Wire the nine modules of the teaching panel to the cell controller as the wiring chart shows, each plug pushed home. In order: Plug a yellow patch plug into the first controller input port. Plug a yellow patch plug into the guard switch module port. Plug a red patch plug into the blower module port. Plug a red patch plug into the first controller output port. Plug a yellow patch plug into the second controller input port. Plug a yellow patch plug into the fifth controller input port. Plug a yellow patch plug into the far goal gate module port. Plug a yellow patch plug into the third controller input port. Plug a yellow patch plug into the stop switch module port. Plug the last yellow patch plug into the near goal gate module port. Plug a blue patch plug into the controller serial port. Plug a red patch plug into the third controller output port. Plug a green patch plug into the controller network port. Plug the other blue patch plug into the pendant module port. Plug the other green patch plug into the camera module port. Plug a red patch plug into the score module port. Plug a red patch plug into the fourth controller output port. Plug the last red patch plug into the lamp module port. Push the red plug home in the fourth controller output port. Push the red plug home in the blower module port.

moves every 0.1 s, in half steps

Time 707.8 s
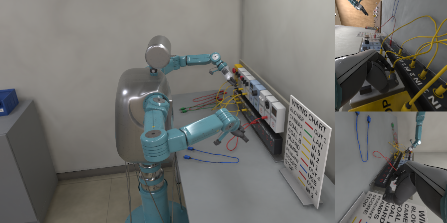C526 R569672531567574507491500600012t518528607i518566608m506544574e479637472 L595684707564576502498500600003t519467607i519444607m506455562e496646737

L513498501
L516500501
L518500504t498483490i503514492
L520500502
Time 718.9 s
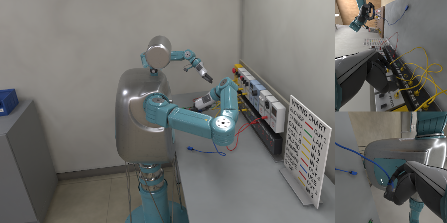C526 R526668597484574565403500477005t518533606i519560608m506545562e542650510 L555672702566575506491500600011t518472606i518434607m506457574e455639742

R527440523500536500500
R526440522500538500500
R527442521503538500500
R529448522503536500500t500507496i500492495
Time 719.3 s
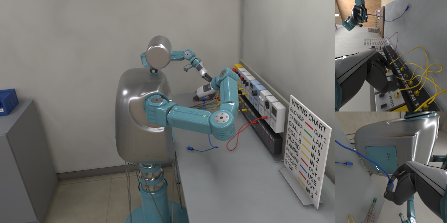C526 R533655602503574567400500504005t518533606i519560608m506545562e541643508 L555672702566575506491500600011t518472606i518434607m506457574e455639742

R533462523500536500500t500506497i500493496e497468494
R536480526500538500500
R539502526500538500500
R543520524500536500500t501508496i502491495 L500500500
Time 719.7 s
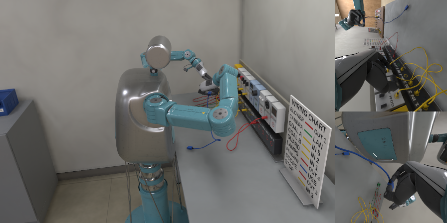C526 R542653607521575563405500531005t518532606i518560608m506545562e541638508 L555672702566575506491500600011t518472606i518434607m506457574e455639742

R546530527501536499500t501510495i502490494
R546536527501538499500t501511494i503488493
R546538527500538500500t501513493i503487492e500496500
R547538526500538500500t501514492i502485491e502490504
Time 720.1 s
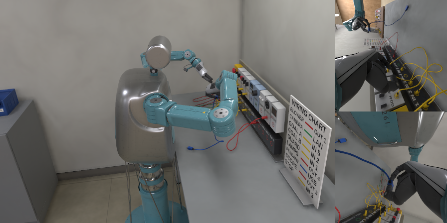C526 R552660613537575555417500556005t518533606i522560608m506545562e541639508 L555672702566575506491500600011t518472606i518434607m506457574e455639742

R547538526501538499500t501515492
R546540527501536499500t501516492i498484490
R546542530500536500500
R545544531499538499500
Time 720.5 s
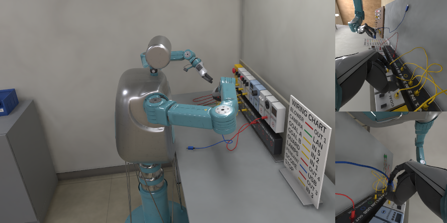C526 R563669619551575543436499577004t517533606i522560608m506545562e543638511 L555672702566575506491500600011t518472606i518434607m506457574e455639742

R543548533499538499500
R542552534500538500500t504516492i500484490
R542558537501538499500
R539566543500538497500
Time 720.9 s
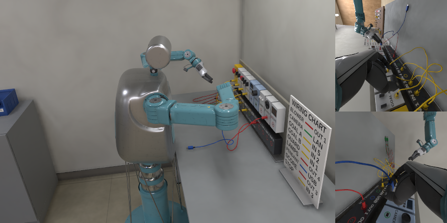C526 R573681626561575527459500591005t518533607i518560608m506545562e547639519 L555672702566575506491500600011t518472606i518434607m506457574e455639742

R534574549499536499500
R530582553500534500500
R528586552501532499500
R534586549501528499500
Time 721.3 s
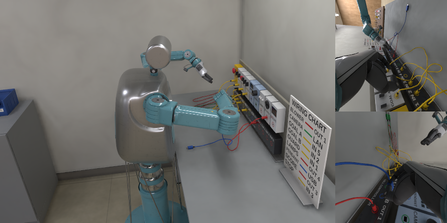C526 R580698636565575512482500598005t519532607i518560608m506545562e550653533 L555672702566575506491500600011t518472606i518434607m506457574e455639742

R546578541499520499500
R559566531499514499500
R560546518
R550528509501504499500
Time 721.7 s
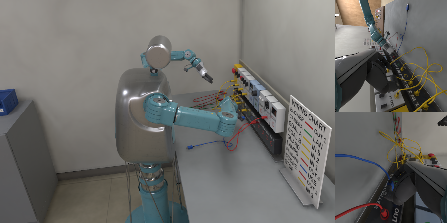C526 R592710641566575506491500600005t519532607i518560608m506545562e549662544 L555672702566575506491500600011t518472606i518434607m506457574e455639742

R528514502
R510506501500500500500t501515491i503486491
Rt500511494i502489494
Rt500508496i502492496
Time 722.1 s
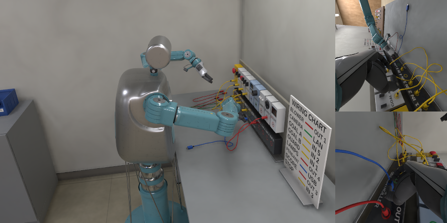C526 R594711642566575506491500600005t519532607i518560608m506545562e549662546 L555672702566575506491500600011t518472606i518434607m506457574e455639742

hold
hold
hold
hold
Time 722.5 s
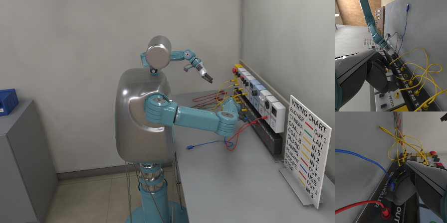C526 R594711642566574506491500600005t518532607i519560608m506545562e549662546 L555672702566575506491500600011t518472606i518434607m506457574e455639742

hold
R510500501497496500500e506480508
R520500505496492502500e509470514
R523498505497492503500t500509496i500491495
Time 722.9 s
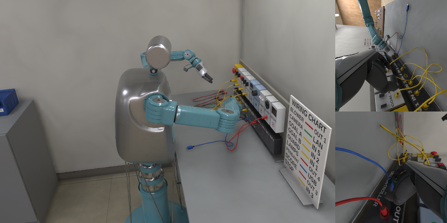C526 R596711643566575507487502599005t518532607i519560608m506545562e550659547 L555672702566575506491500600011t518472606i518434607m506457574e455639742

R518500504t500508496i500492495
R514498500500500500500
R508500500
R507500501
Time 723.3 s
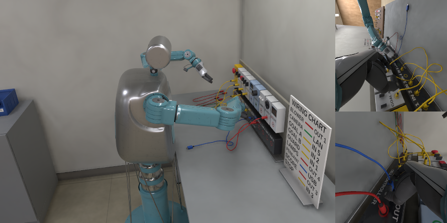C526 R599711643565575507487502599005t518532607i518560608m506545562e551657549 L555672702566575506491500600011t518472606i518434607m506457574e455639742

R507500501
R508498500
R510500501t500510496i502490495
R510500501t500511495i502489494
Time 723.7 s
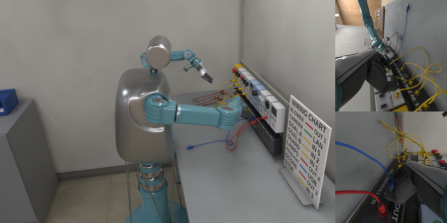C526 R600711643565575507487502599005t519532607i518560608m506545562e551657550 L555672702566575506491500600011t518472606i518434607m506457574e455639742

R510500498t500513494i503487493
R510500498t500515493i503486492
Rt500516492i503485491
Rt500517491i500484490
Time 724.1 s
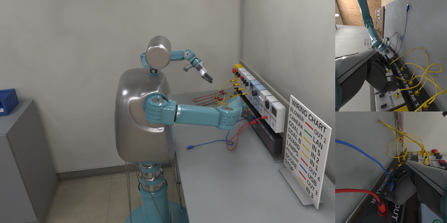C526 R600711643565575508487501599005t519532607i518560608m506545562e551657550 L555672702566575506491500600011t518472606i518434607m506457574e455639742

hold
hold
hold
hold
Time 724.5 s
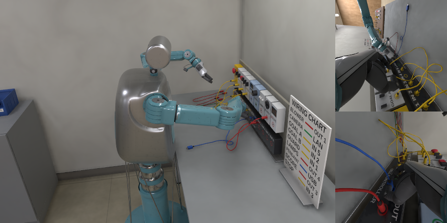C526 R601711643565575507487501599005t519532607i521559608m506545562e551657550 L555672702566575506491500600011t518472606i518434607m506457574e455639742

R510502501
R514502500
R517500500
R520500500
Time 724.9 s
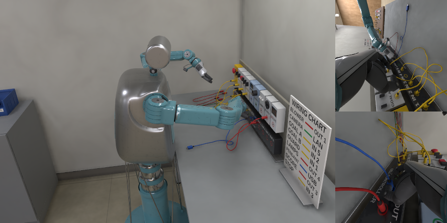C526 R601711643565576508487501599005t520532606i521559608m506545562e551657550 L554671702566575506491500600011t518472606i518434607m506457574e455639742

R523500499
R523498499
R523498499
R523500499
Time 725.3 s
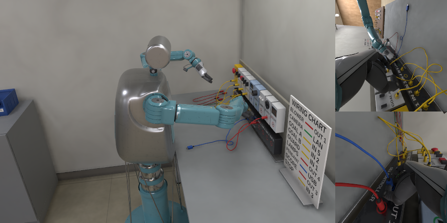C526 R603711643565576508487501599005t520532606i521559608m506545562e551656551 L554671702566575506491500600011t518472606i518434607m506457574e455639742

R520500500
R517500500
hold
hold
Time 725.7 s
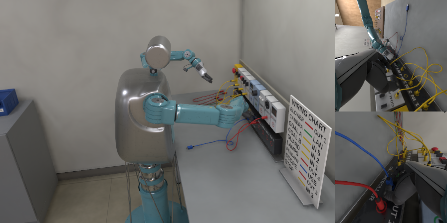C526 R603711643565576508487501599005t520532606i521559608m506545562e551656551 L554671702566575506491500600011t518472606i518434607m506457574e455639742

R514500500493500499500
R516500501489500497500
R516500501489502497500
R516500501491502497500
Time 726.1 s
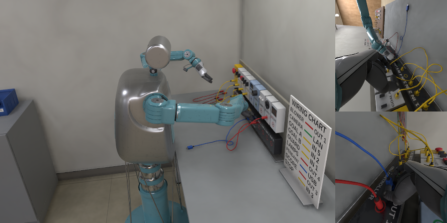C526 R604711643565576503487507599005t520532607i521559607m506545562e551654554 L554671702566575506491500600011t518472606i518434607m506457574e455639742

R517500500503500500500
R517500500513500501500
R516500498518500501500
R516500498518500501500
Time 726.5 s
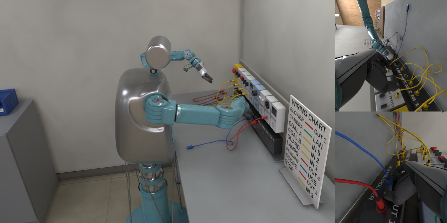C526 R605711643565575511486498599005t520532606i521559608m506545562e551656551 L555672702566575506491500600011t518472606i518434607m506457574e455639742

hold
R511500500499502499500
R513500501490502499500
R513500501489500497500
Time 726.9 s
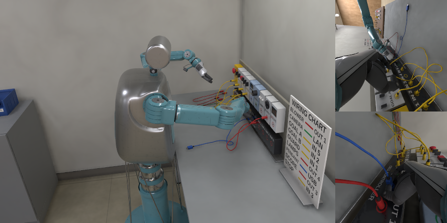C526 R605711643565576509487499599005t520532606i521559608m506545562e551657551 L554671702566575506491500600011t518472606i518434607m506457574e455639742

R511500500491500497500
hold
hold
R508500500t500513494i500487492
R506500500t500504498i500496498
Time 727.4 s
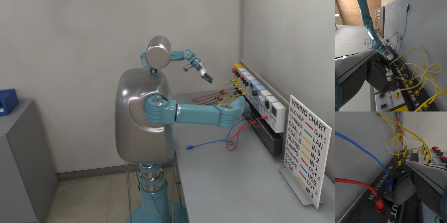C526 R605711643565575507487502599005t521532606i522559608m506545562e551656552 L554672702566575506491500600011t518472606i518434607m506457574e455639742

R501500499500500500500t500499500i499500500
R496500499t499498500i499501500
R484492499501500499500t499497501i499502500
R467482497503500497500t499497501i500502500
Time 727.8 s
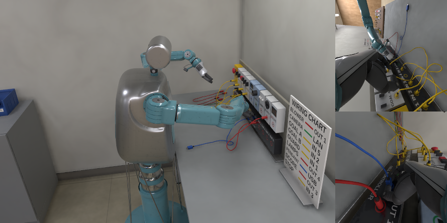C526 R604710643566575508487501599008t521530607i521561608m506545562e551656551 L555672702566575506491500600011t518472606i518434607m506457574e455639742

R445470494t499495500i500507499m500499502
R430462492t498495500i498506499m500498506e501492465
R423458482t498498499i498505500m500498507e500486459
R426456468i498502500m500499507
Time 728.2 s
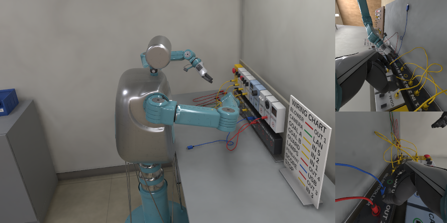C526 R590702641567574509487500599015t519525607i520567607m506543567e551655543 L555672702566575506491501600011t518472606i518434607m506457574e455639742

R445462442t499501499i498501500m500500506
R466468420i498500500
R479474409t499500500m500500503
R486476404499502501500
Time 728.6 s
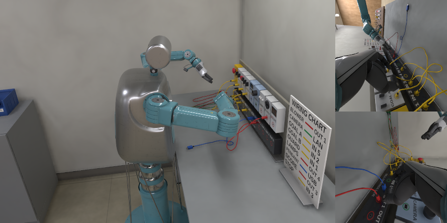C526 R581695626567574509487500599015t518526606i517568608m506543573e548652526 L555672702566575506491501600011t518472606i518434607m506457574e455639742

R491478403
R492478401e461470408
R492478401500502500500e453468408
R491478403
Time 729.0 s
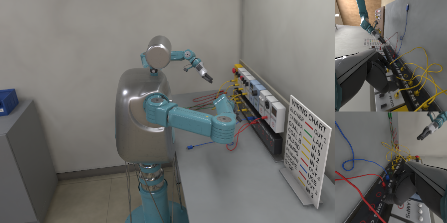C526 R578690605567574508488500599015t517526606i517568608m506543574e540647506 L555672702566575506491501600011t518472606i518434607m506457574e455639742

R491476403
R491476403
R492478401
R492478401500502503500
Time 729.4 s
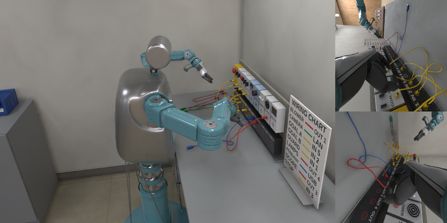C526 R576685584567574508489500599015t517526606i517568608m506543574e525642489 L555672702566575506491501600011t518472606i518434607m506457574e455639742

R491476403
R492476404
R492476404
R491476403500502500500
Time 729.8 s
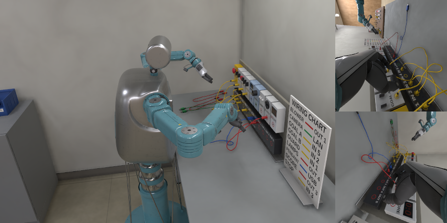C526 R574680563566574507489500599015t517526606i517568608m506543574e505640478 L555672702566575506491501600011t518472606i518434607m506457574e455639742

R491478403
R492478404
R493478405
R492478410
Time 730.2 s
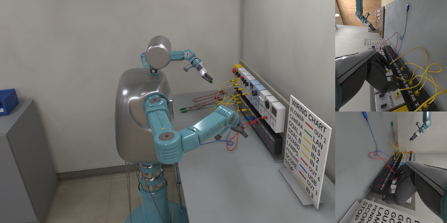C526 R571675543567574507490499600015t517526606i517568608m506543574e488640473 L555672702566575506491501600011t518472606i518434607m506457574e455639742

R493482427
R494486445499502499500
R498494470e486506498
Re499506499
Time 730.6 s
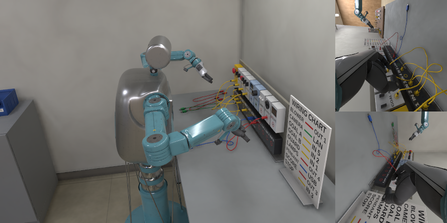C526 R570672530567574506491500600015t517526606i517568608m506543574e480641472 L555672702566575506491500600011t518472606i518434607m506457574e455639742

R501500499
hold
hold
B496505500
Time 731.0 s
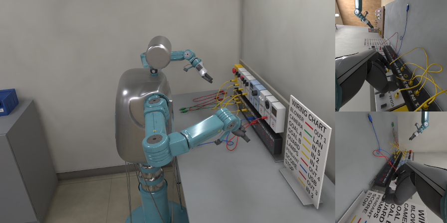C526 R570672530567574506491500600015t517526606i517568608m506543574e480641472 L555672702566575506491500600011t518472606i518434607m506457574e455639742

B490515500
B484525500
B478534500
B473542501
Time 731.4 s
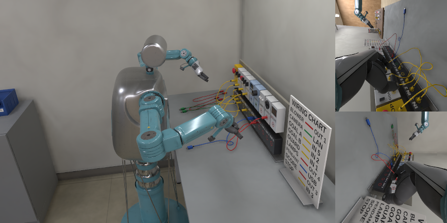C526 R563672540567574506491500600015t517526606i517568608m506543574e472641481 L548672711566575506491500600011t518472606i518434607m506457574e448639752

B469548501
B466551500
B466553500
B467552501
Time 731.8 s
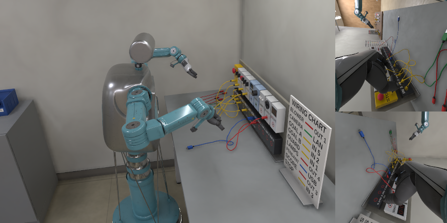C526 R546672561567574506491500600015t517526606i517568608m506543574e456641502 L531672733566575506491500600011t518472606i518434607m506457574e431639773

B468549501
B471543500
B476537500
B481529500
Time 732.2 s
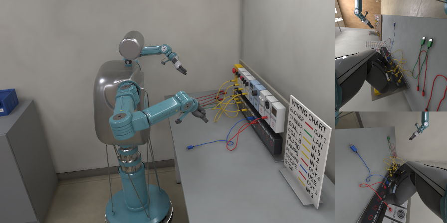C526 R532671580567574506491500600015t517526606i517568608m506543574e442641521 L516672752566575506490501600011t518472606i518434607m506457574e416639791

B487519500
B494509500
R501502496501500501500
hold
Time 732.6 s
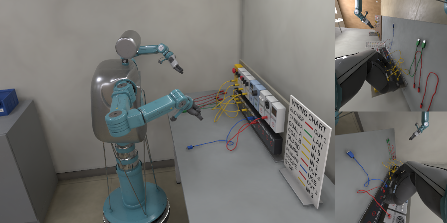C526 R528672585567574506491500600015t517526606i517568608m506543574e438641526 L512672756566575506491501600011t518472606i518434607m506457574e412639796

hold
hold
hold
hold
hold
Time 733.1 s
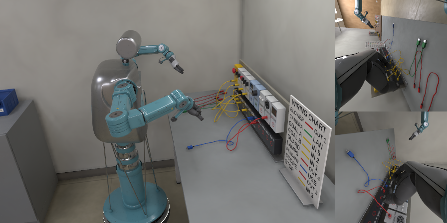C526 R528672585567574506491500600015t517526606i517568608m506543574e438641526 L512672756566575506490500600011t518472606i518434607m506457574e413639796

hold
Le499490499
Le500478497
hold
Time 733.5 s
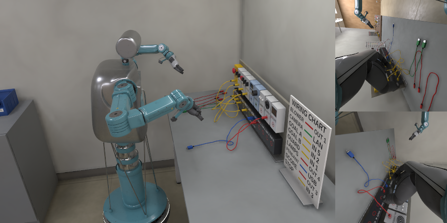C526 R528672585567574506491500600015t517526606i517568608m506543574e438641526 L512672756566575506490500600011t518472606i518434607m506457574e412637796

Le496482499
Le500478497
Le500476497
Le500476497
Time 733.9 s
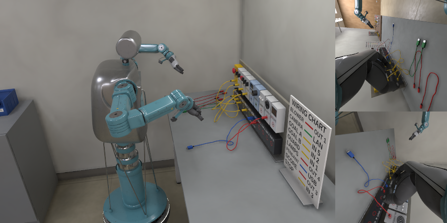C526 R528672585567574506491500600015t517526606i517568608m506543574e438642526 L512672756566575506491500600011t518472606i518434607m506457574e412633796

Le501472496
Le498472496
Le500468494
Le500468494
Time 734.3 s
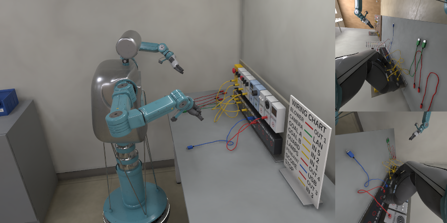C526 R528672585567574506491500600015t517526606i517568608m506543574e438642526 L512672756566575506490500600011t518472606i518434607m506457574e412626795

Le503470494
hold
hold
hold
L503500503
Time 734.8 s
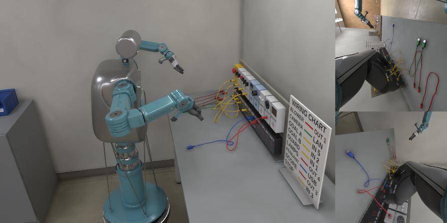C526 R528672585567574506491500600015t517526606i517568608m506543574e438641526 L512672756566575506490500600011t518472606i518434607m506457574e413622794

L512506514500498500500
L523514531501494499500
L539524549501490499500
L552530561500488500500
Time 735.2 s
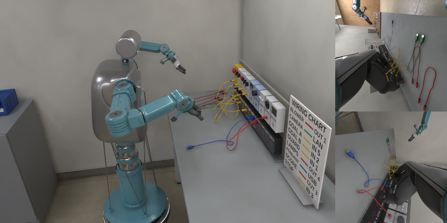C526 R528672585567574506491500600015t517526606i517568608m506543574e438641526 L517674763566574509487500599011t518472606i518434607m506457574e416626795

L562534565500486500500
L569538563500484500500
L575540560500482500500
L580542552500482500500
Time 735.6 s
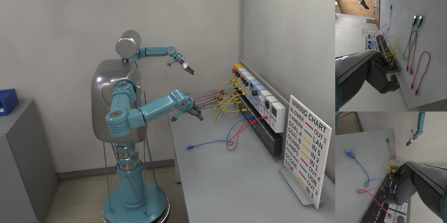C526 R528672585567574506491500600015t517526606i517568608m506543574e438641526 L532682776565575515476501597011t518472606i518434607m506457574e427644797

L586544535501480499500
L591546512503480500500
L590542484503482500500
L585538460501482499500
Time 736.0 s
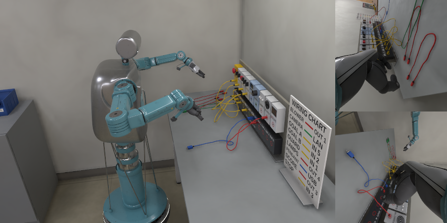C526 R528672585567574506491500600015t517526606i517568608m506543574e438641526 L550692780562575524464500593011t518472606i518434607m506457574e444662792

L578534442501484499500
L572530428501486499500
L569528422501488499500
L565530423501488499500
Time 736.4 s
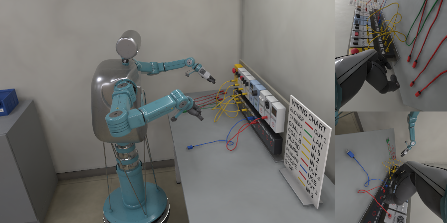C526 R528672585567574506491500600015t517526606i517568608m506543574e438641526 L566700766559575531454500589011t518472606i518434607m506457574e459670783

L559544432500488497500
L548558444500492497500
L529560464501496499500
L514550483501498499500
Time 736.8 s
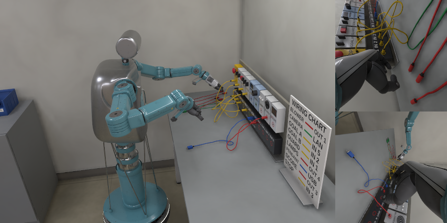C526 R528672585567574506491500600015t517526606i517568608m506543574e438641526 L576711755557575534448500586011t518472606i518434607m506457574e468676773

L504530493
L501512499
L500502500
hold
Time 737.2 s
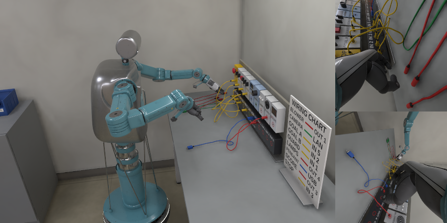C526 R528672585567574506491500600015t517526606i517568608m506543574e438641526 L576715754557574535448500586011t518472606i518434607m506457574e468677771

hold
hold
L500518500
L497536500
L497542500
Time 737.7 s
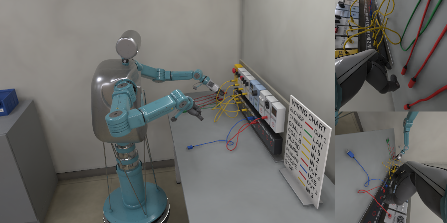C526 R528672585567574506491500600015t517526606i517568608m506543574e438641526 L576719754557574535448500585011t518472606i518434607m506457574e468679771

L499536499
L501528496
L503520494
L507512490
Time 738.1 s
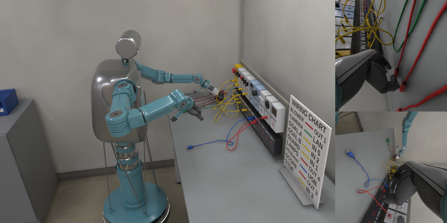C526 R528672585567574506491500600015t517526606i517568608m506543574e438641526 L576725753557574535448500586011t518472606i518434607m506457574e468681769

L508508486
L510508484
L508510488
L504514493
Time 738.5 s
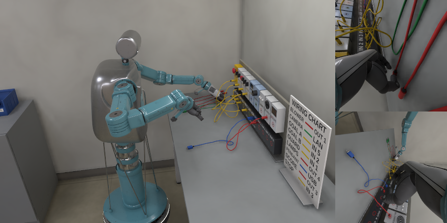C526 R528672585567574506491500600015t517526606i517568608m506543574e438641526 L578727750557574535448500586011t518472606i518434607m506457574e470682766

L500514497
L500510500
hold
hold
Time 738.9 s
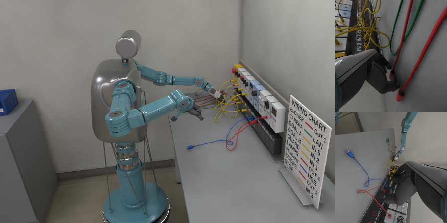C526 R528672585567574506491500600015t517526606i517568608m506543574e438641526 L578729750557574535448500585011t517472606i518434607m506457574e470682765

Lt500498500i500502500
Lt500495500i500505500
hold
Li501505500
